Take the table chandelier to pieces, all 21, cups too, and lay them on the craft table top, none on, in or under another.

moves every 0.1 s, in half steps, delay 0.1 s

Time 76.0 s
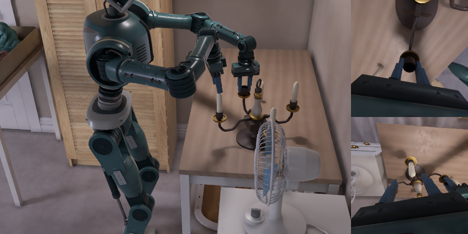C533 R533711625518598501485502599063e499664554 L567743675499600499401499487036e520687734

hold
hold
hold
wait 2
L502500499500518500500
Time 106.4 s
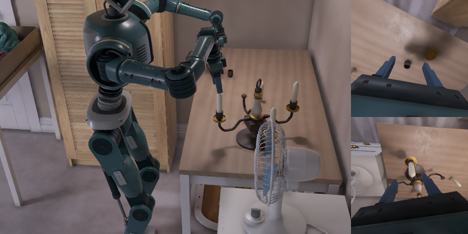C533 R533711625517598501485502599063e499664554 L547752774506600496505503600072e471679789

L501470427496536495500
L500472425498536494500
L500474425498536494500
L499474428496536495500e512492497
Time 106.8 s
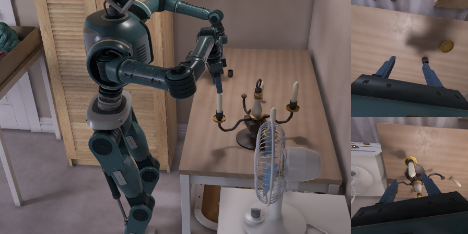C533 R533711625517598501485502599063e499664554 L546745758510599493531504595072e472678788

L499472428496536493500
L499470430496536493500
L497472430496536495500
L500472432496534495500
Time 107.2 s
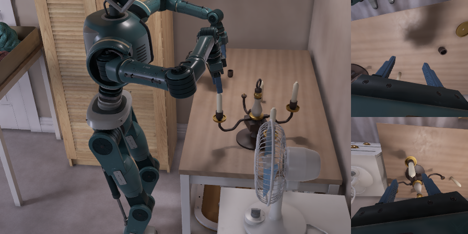C533 R533711625518598501485502599063e499664554 L546739743512598488556504583072e475678787

L501470429498534494500
L502472433498532494500
L502476439498530494500
L500480448496526495500
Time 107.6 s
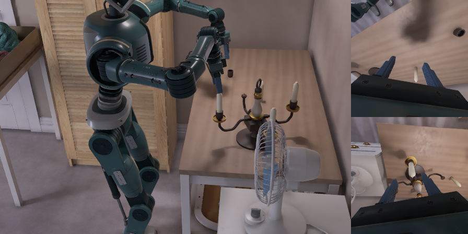C533 R533711625518598501485502599063e499664554 L546733729513598483574502567072e481678785

L499482452497524497500
L501484458499520496500
L502486462499518496500
L502488468499514496500
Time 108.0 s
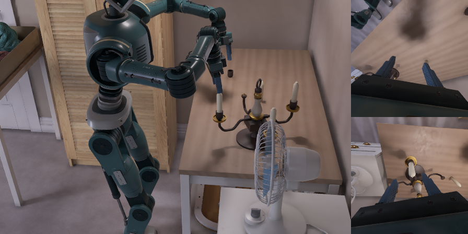C533 R533711625518598501485502599063e499664554 L546730719513597480584500554072e485679782

L499490475499512498500
L500492484500508500500
L499494488498506501500
hold
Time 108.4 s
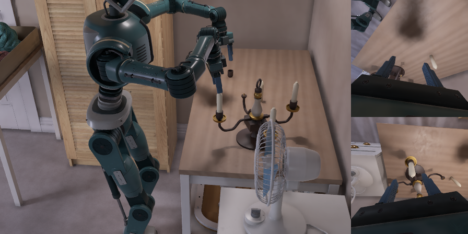C533 R533711625518598501485502599063e499664554 L546728714512597479588499547072e488679780

hold
hold
R503516503500500500492
R506532507 L500500500
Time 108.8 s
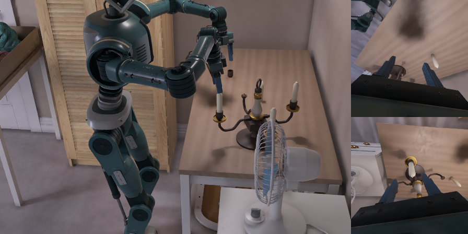C533 R533712626518598501485502599059e499665554 L546727714512597478589500546072e488679780

R508548508
R510554508
R510560508
R508558508
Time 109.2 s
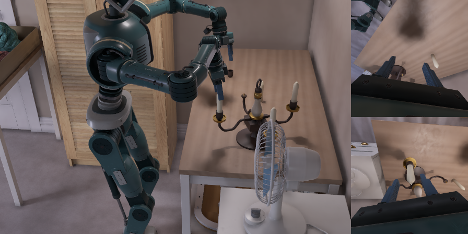C533 R535723627517598500485502599055e501670555 L546727714512597478589500546072e488679780

R506546507
R505530503
R502516501
hold
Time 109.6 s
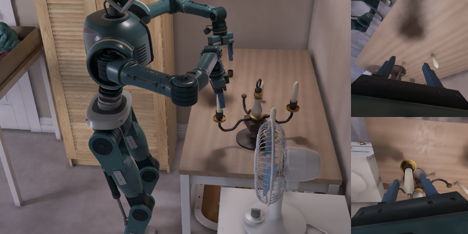C533 R536730628517598501485502599055e502674556 L546727714512597478589500546072e488679780

hold
hold
R500498500500500500497
hold
R500500500500500500497
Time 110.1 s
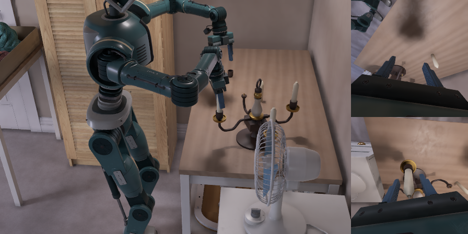C533 R536730628518598501485502599052e502674556 L546727714512597478589500546072e488679780

hold
R500500500500500500497
hold
R500500500500500500497
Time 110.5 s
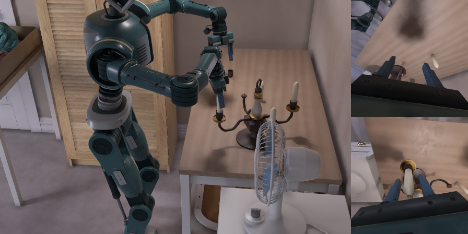C533 R536730628518598501485502599046e502674556 L546727714512597478589500546072e488679780

hold
R500500500500500500497
hold
R500500500500500500497
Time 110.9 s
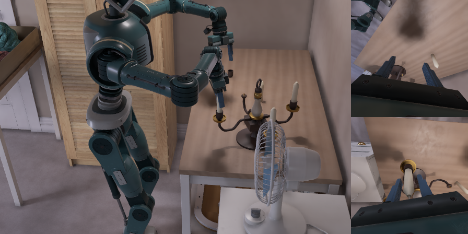C533 R536730628518598501485502599040e502674556 L546727714512597478589500546072e488679780

hold
R500500500500500500497
hold
R500500500500500500497
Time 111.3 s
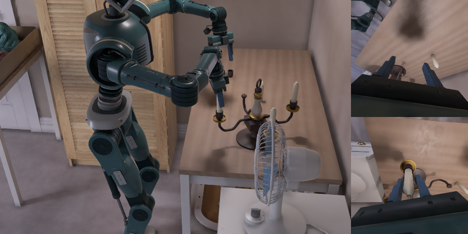C533 R536730628518598501485502599034e502674556 L546727714512597478589500546072e488679780

hold
R500500500500500500497
hold
R500500500500500500497
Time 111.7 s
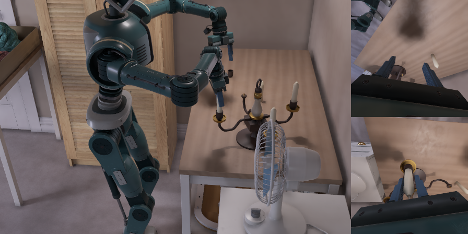C533 R536730628518598501485502599028e502674556 L546727714512597478589500546072e488679780

hold
R500500500500500500497
hold
R500500500500500500497
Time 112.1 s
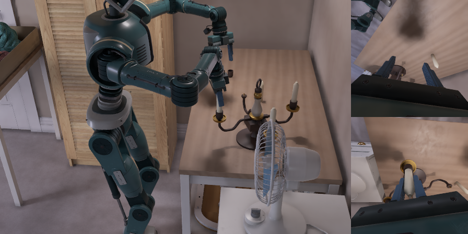C533 R536730628518598501485502599022e502674556 L546727714512597478589500546072e488679780

hold
R500500500500500500497
hold
R500500500500500500497
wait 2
R500492500
R500482500
R499472498
